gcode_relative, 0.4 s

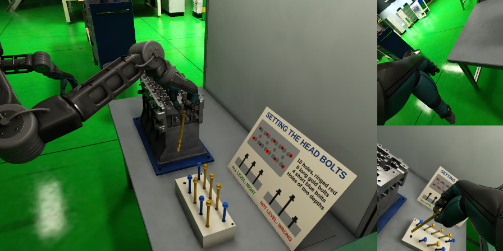R 275 -715 353, 1 -1 -100, 64 -77 1, 2, tips 15 38 123, 25 55 125, 5 57 125, -10 43 55. L 576 -4 163, 0 0 -100, -100 0 0, 96, tips 15 12 123, 21 -106 124, 4 -106 125, -13 -107 122. Camera -445 -968 782, 80 26 -54, 31 -95 0

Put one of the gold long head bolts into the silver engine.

T1 G91 G1 X16.6 Y5.2 Z65.8 A-1.9 B-0.7 C0.0 S0.0
